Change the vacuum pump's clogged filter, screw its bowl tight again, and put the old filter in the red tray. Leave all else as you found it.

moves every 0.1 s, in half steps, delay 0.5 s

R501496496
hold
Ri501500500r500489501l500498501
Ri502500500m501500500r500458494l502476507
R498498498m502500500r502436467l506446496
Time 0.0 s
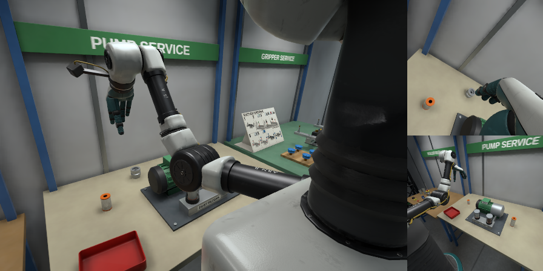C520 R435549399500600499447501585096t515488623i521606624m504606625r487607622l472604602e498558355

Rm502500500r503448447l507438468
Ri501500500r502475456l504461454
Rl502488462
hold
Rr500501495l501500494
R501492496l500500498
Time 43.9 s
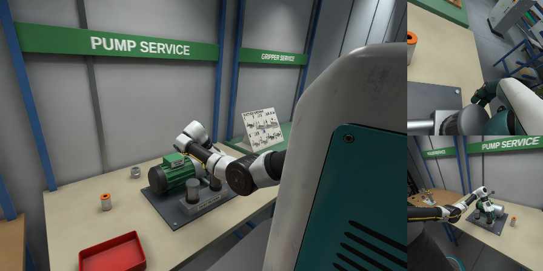C520 R519613442500600500599500514063t515508624i524586625m506586626r490540566l478539560e533569368

R500496498500496500500i500495500m500495500
R501496496500496500500t500499500i500495500m500500499
R499496496500494500500t500507500i500498500m500498500l501500499
R499496496500488500500t501521497i499493499m500493498r500500497l501501498
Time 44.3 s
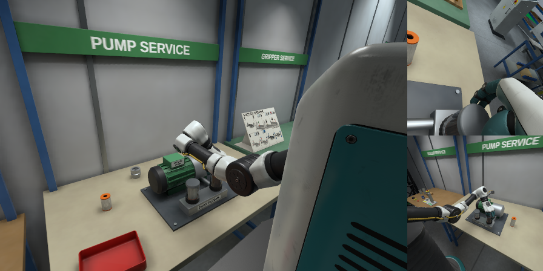C520 R519613442500600500599500516056t515511624i524582625m506581625r490540566l478539560e533569368

R498496498500466500500t502532494i499488498m500486497l501500497
R500496498500442500500t502532493i499485497m500485496r500500497l501500497
R500496498500416500500t502533493i499483497m500482496r500500497l501500497
R500496498502398500500r500500497
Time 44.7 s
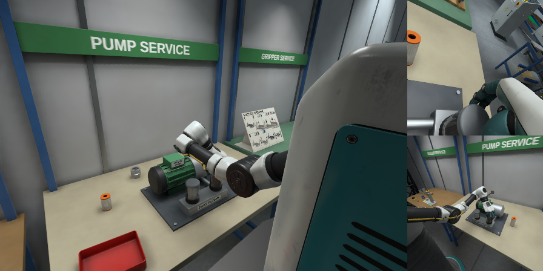C520 R519613442500600500598500518054t515510624i524578626m506579625r490540566l478539560e533570367

R500498498502388500500t502533492r500500497l500500498
R501498496500386500500m500484496r500500497l500500498
R502498498500386500500
R502498498500384500500r500501497l500501498
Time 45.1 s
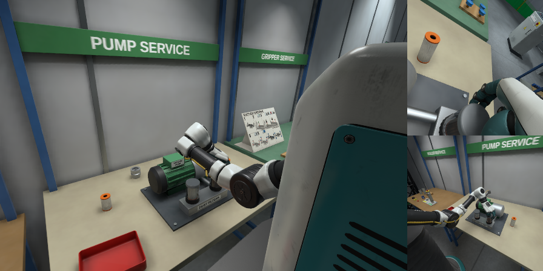C520 R519613442500600499589501545050t516514624i524578625m506579625r490540563l479539557e536575363

R502498498502386500500
R502498498500386500500
R502498498500386500500t499534492r500501499l500501499
R502500500500386502500
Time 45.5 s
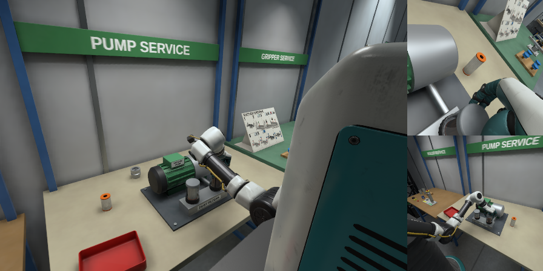C520 R519613442500600499523501597049t517513625i524577625m506577625r490540559l479539554e553589353

R502500500500386502500
R502500500498386502500t498533492r499501499l500501499
R504500501498386500500
R504500501498386500500
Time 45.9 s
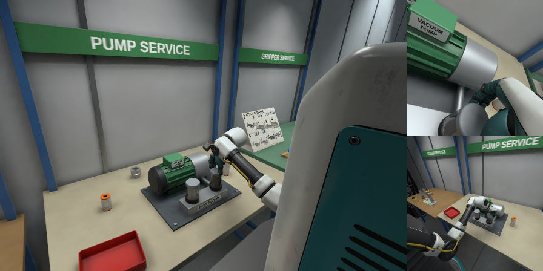C520 R518613442501600500447500585049t518513625i525577625m507577625r490541557l478540552e572589358

R504500503498388500500
R504500503498392500500
R504500503498404500500
R502500502498420500500t496532492i497483497r500501500
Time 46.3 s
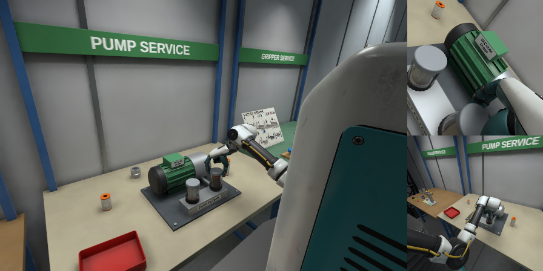C520 R518613441501600501403500523049t518513625i525577625m507578625r490542556l478542551e580580371

R502502500498428500500
R501500496498446498500
R501496494499472496500
R501494496499490496500
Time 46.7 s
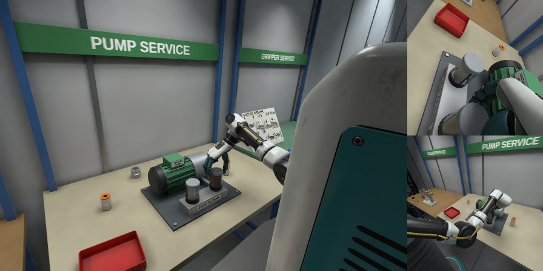C520 R519613441500600501409500458049t518514625i525578625m507578625r490542556l478542551e570572380

R503492496
R503490496t501532492m500482495
hold
Rt503532493
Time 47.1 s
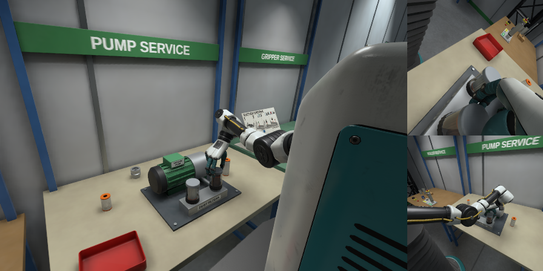C520 R518612442499600500435499424049t515514624i525578625m506579626r490543556l478542551e555559388

hold
hold
Rt505533492
hold
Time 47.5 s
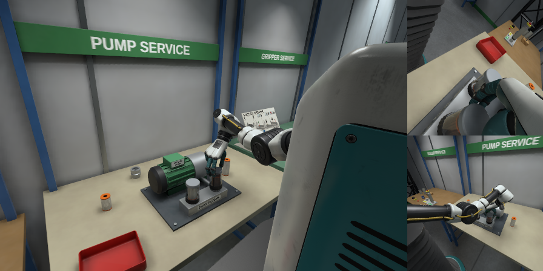C520 R519612442499600500437500423049t513514624i524577625m507579626r490543556l478542551e553557388

hold
R502494492
hold
hold
hold
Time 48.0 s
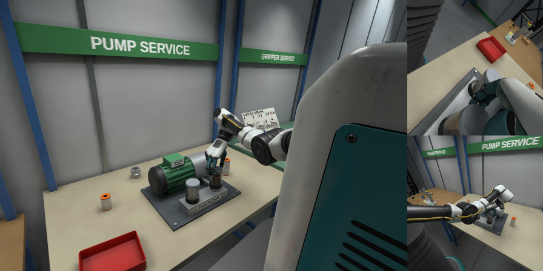C520 R519612442500600500436500423049t514514624i524577625m507579626r490543556l478542551e553557388

hold
R500474498500506500500
R500448498500514500500
R501424496500526500500
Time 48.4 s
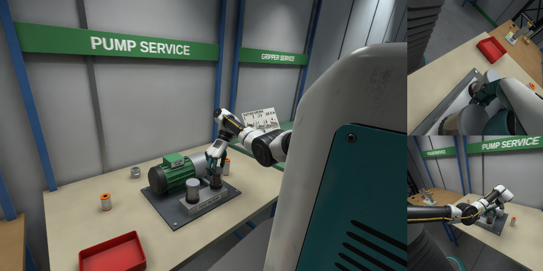C520 R519612442500600500436500423049t515513625i524577625m507578626r490543556l478542551e554558388

R502412492500536500500
R502412482500546500500t504533492
R501424465500552500500
R502458441500554500500
R504490423500554502500
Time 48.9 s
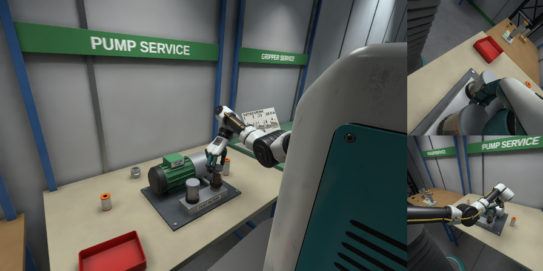C520 R519605442500600500432500427049t515513625i524577625m507578626r490543556l478542551e558560387

R503518409498552502500
R503532398498552502500
R503546398500554500500
R503556407500556500500
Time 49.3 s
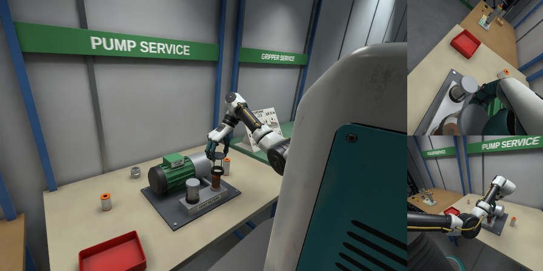C520 R519590438501600500412501453049t516513625i524577625m507578626r490543556l478542551e574568384

R501564429500552502500
R500572453500546502500
R499578475500542500500
R498580489500540498500
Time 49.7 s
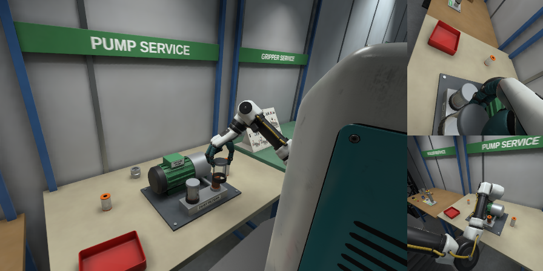C520 R520593423500600500402500482049t516513625i524577625m507578626r490543556l478542551e590576374

R499578496500536498500
R498572498500532498500
R498554500500522500500
R498538500500512500500
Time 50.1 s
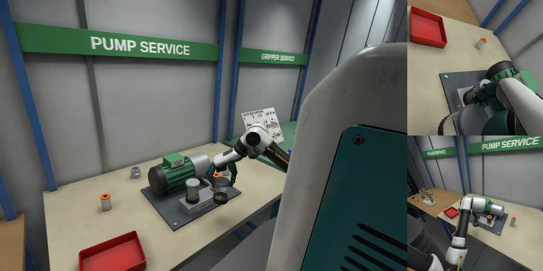C520 R521608407499600500402499522049t516513625i524577625m507578626r490543556l478542551e598589350

R498520500
hold
hold
Rt501524496i498489498m500488497
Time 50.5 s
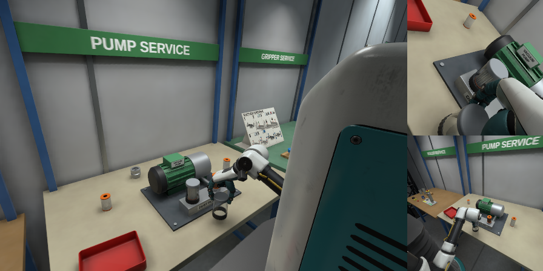C520 R521623407500600499411500545049t516513625i524577625m507578626r490543556l478542551e591595337

R498500500t500507499i499497499m500496499
Rt500499500i500501500m500501500
Rt500497500i500503500m500503500
R500496500t500495500i500505500m500505500
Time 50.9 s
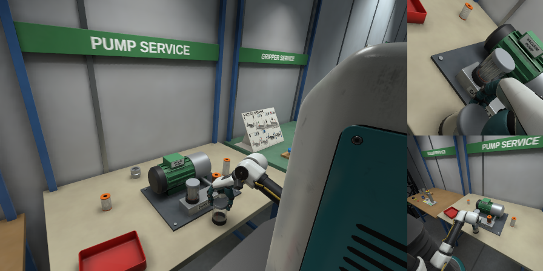C520 R521627407500600500412500548049t516513625i524577625m507578625r490543556l478542551e591596336

R500492500t499489500i500513500m500513500r500498503l500499501
R498472498t499492500i499511500m500510500r500498507l501498505
R498450500t499496500i499506500m500506500r500500505l500498504
R496426509500502500500t499501500r500500503l501498506
R495416523m500499500r500500502
R495424554500502500500r500500502l501500504
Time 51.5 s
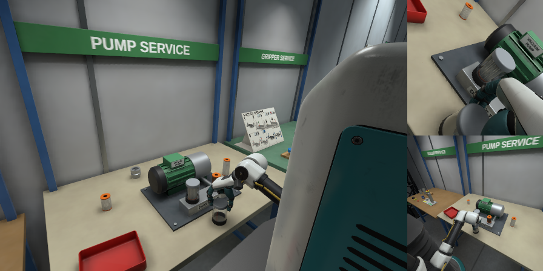C520 R521627407500600499412500548058t516509625i524581625m507582625r490543556l478542551e591595336

R493446582r500500502l501500502
R492468607500502498500r500500502
R491486612
R493508603500502500500
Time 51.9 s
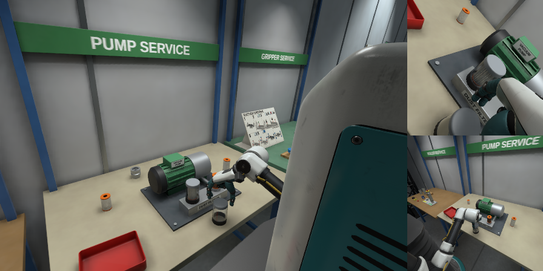C520 R521619407500600500412500548073t515503625i524590625m507591626r490541562l478539556e592594340

R494528585r500499501
R495546552502502500500
R497552524
R499536506
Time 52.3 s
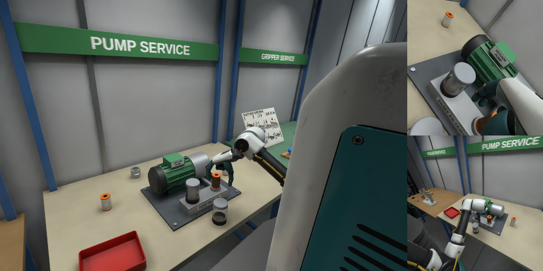C520 R520608422500600499413500549071t515503625i524590625m507590626r490541564l479539559e589589356

hold
hold
R499498496
hold
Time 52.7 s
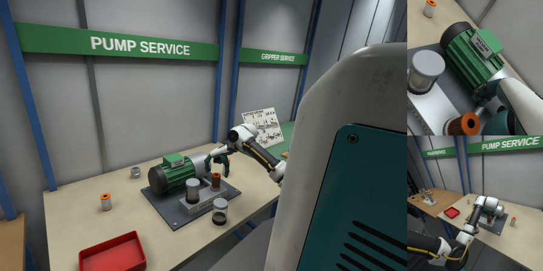C520 R519613440500600499413501550071t515503625i524590625m507590626r490540566l479539559e581584365

hold
hold
R498498500
hold
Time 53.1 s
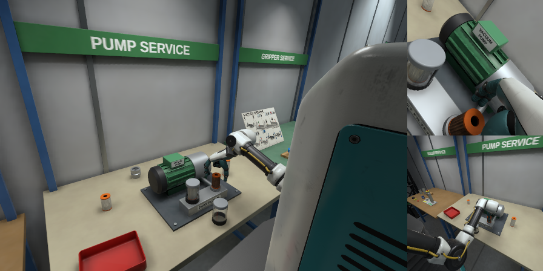C520 R519618441500600500414500550071t515503625i524590625m507590626r490540566l479539559e580585364

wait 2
Rt500504500i500495500m500495500
hold
Ri500495500m500495500
Rt500503500i500495500m500495500
